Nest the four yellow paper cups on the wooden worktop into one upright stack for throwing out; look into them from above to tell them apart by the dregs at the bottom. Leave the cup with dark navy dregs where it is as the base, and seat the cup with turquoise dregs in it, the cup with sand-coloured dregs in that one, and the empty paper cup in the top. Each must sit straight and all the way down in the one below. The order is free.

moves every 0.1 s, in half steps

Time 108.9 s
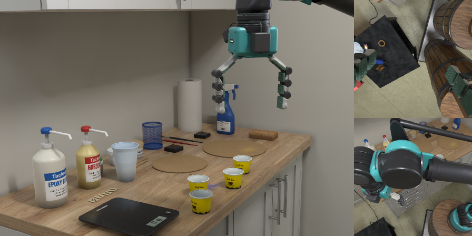C513 R538549480500600500597500525116

R503498499500500500464
R499506509
R493516524500498500500
R487530544500496500500
R480544563500494500500
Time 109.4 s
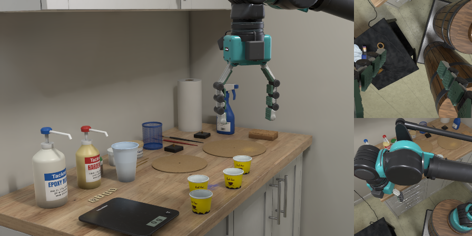C513 R536555487500600500596500527084

R475552574500494500500
R473556580502494501500
R475560582502494501500
R476562583502494501500
R476562583502494501500
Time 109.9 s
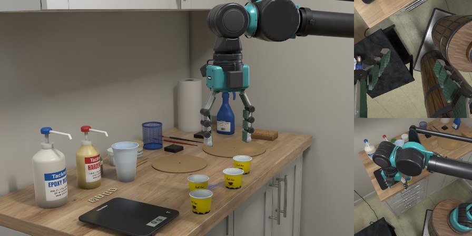C513 R529572510500600499595500533080

R479560582502494501500
R479558582502494501500
R477558581502492501500
R477560581503492499500
R478562584504494501500
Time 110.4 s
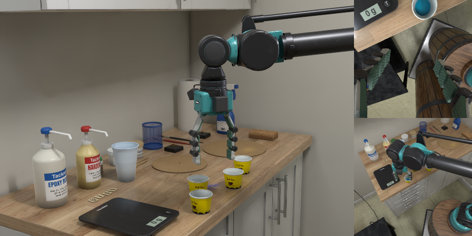C513 R522589533500600499592500539080

R476564583503494502500
R477564578502494501500
R479564568503496499500
R483560554503496499500
R490548537
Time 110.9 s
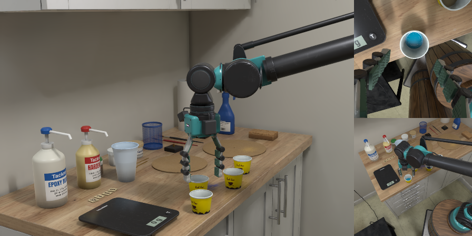C513 R517607551500600499590500543080

R494534520
R497518508
hold
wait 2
R501498498
hold
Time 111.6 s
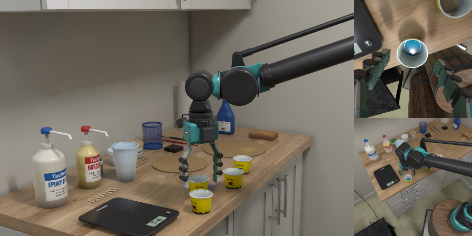C513 R516611553500600500590500543080

R502496497
hold
hold
R503500499
R503512499
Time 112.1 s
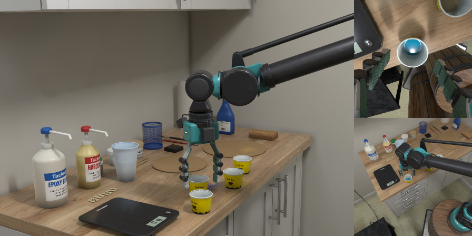C513 R516612552500600500590500543080

R503526499
R501532498
R501534498
R501528498
R501516498
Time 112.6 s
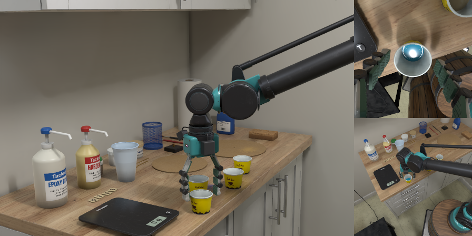C513 R516620552500600500590500543080

R503506499
R503500499
hold
R501498498500500500476
hold
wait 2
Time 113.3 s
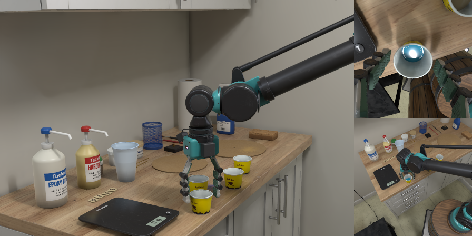C513 R516621552500600500590500543075

hold
hold
hold
hold
R502484501
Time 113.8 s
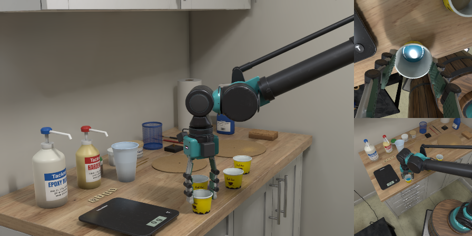C513 R516621552500600500590500543056

R505468503
R509454511
R516446523
R529444543
R541448561
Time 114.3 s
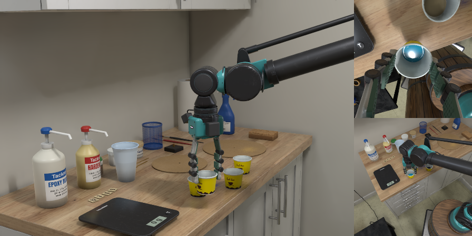C513 R521608560500600500590500543056

R548458575
R549470581
R550484584
R550492584
R549498581
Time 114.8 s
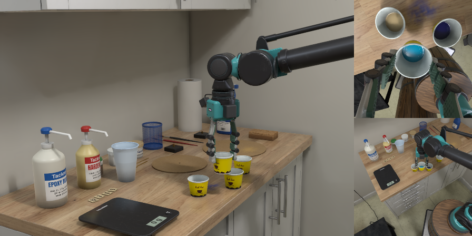C513 R534602582500600499590501543056

R547504577
R541508565
R532508553
R522508536
R513508521
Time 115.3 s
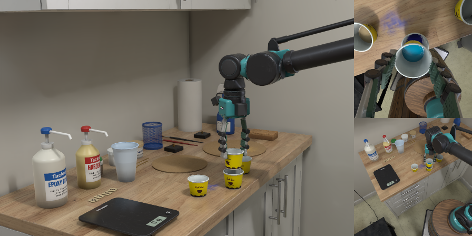C513 R543605597500600499590501543056

R506504509
R502500501
hold
hold
R500510500
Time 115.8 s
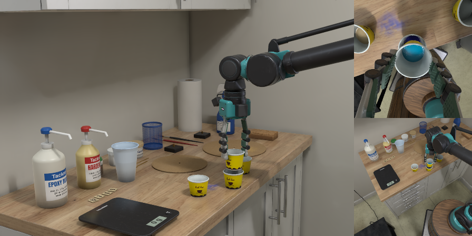C513 R543605597500600500590500543056

R497522501
R497528501
R498530499
R501524498
R501516498500500500524
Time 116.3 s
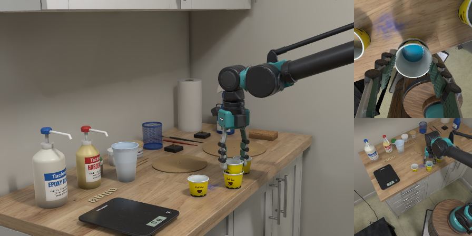C513 R543613598500600500590500543056

R503508499
hold
R501498498
hold
hold
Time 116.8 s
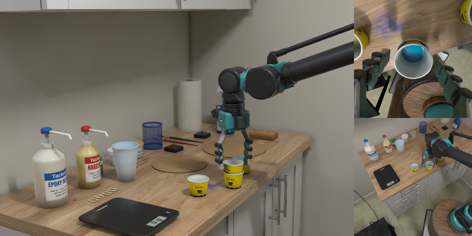C513 R543614598500600500590500543080

hold
hold
R500480500
R498458499
R499432497
R499410497
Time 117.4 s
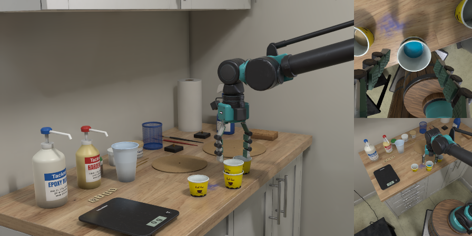C513 R542605598500600500590500543080

R499400497
R493404496
R474436485500504500500
R450476474
R437520465500504500500
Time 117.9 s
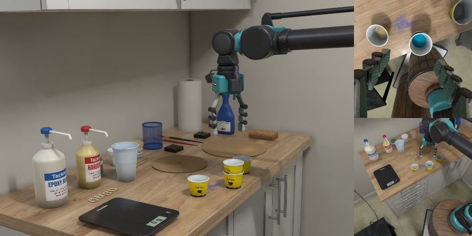C513 R536586594500600500591500541080

R437554461499506502500
R439568462501506503500
R441570463499504502500
R449562468499504502500
R459552478499504502500
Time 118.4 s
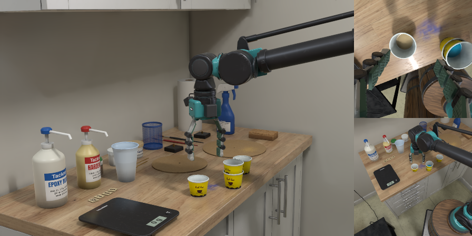C513 R519604585500600500593500537080

R476538486
R488524492500502500500
R498510496
hold
hold
hold
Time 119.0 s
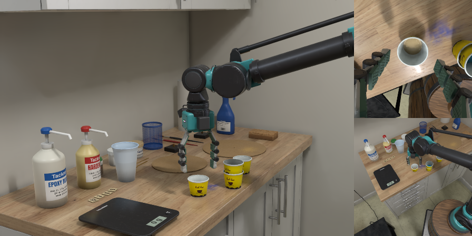C513 R515610583500600500594500535080

R500498500
R500506500
R499520502
R499532502
R500536500
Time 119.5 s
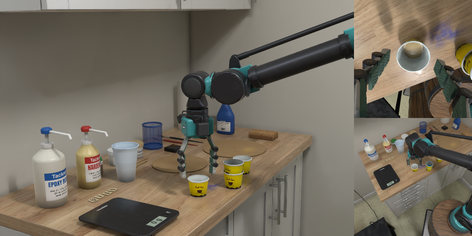C513 R515616583500600500594500535080

R503532499
R504522498
R503512499
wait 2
R503498499500500500476
hold
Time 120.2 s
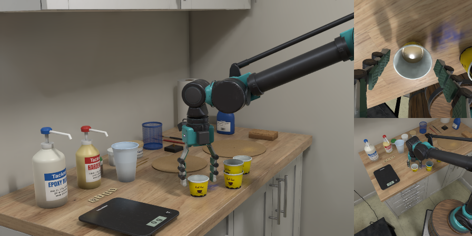C513 R515621583500600500594500535080

hold
R501496498
hold
hold
hold
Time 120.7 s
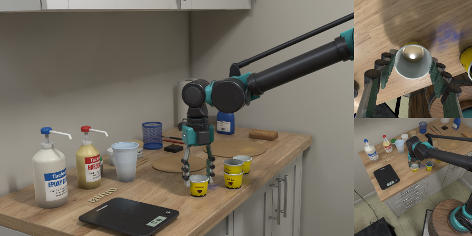C513 R515621583500600500594500535057

hold
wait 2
R502482501
R505466503
R513446506
R524430511
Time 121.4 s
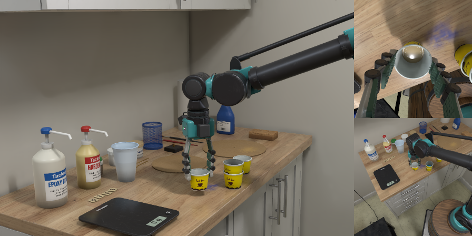C513 R516614584500600500594500535056

R541422522
R558424532
R573438542
R581458544
R577478539
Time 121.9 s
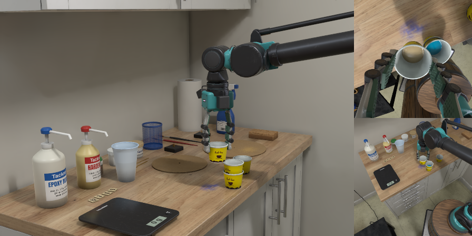C513 R532597593500600500594500535056

R565494529
R544506517
R525512509
R511508505
hold
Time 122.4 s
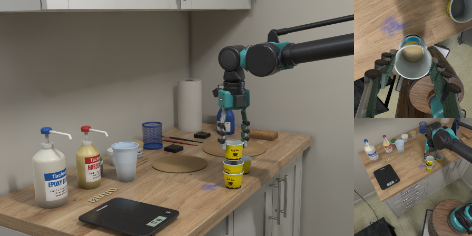C513 R542598598500600500594500535056

R501498498500500500500
hold
hold
R501508498
R501520498
R499528497
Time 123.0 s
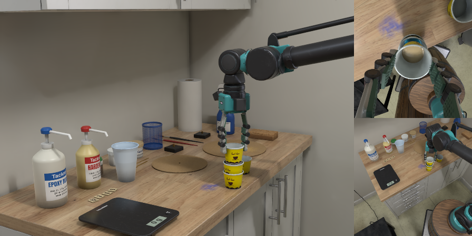C513 R543602598500600500594500535056

R498530499
R500524500
R501516498500500500524
hold
R501500498
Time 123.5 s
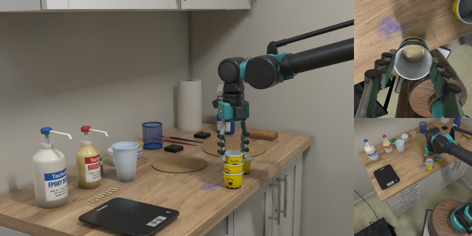C513 R542607598500600500594500535059

hold
hold
hold
hold
hold
R501482498
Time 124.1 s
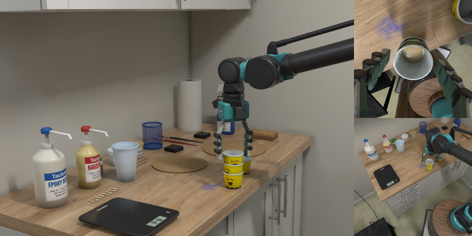C513 R542607598500600500594500535080

R501462498
R504436498
R506414499
R503404499
R502408504
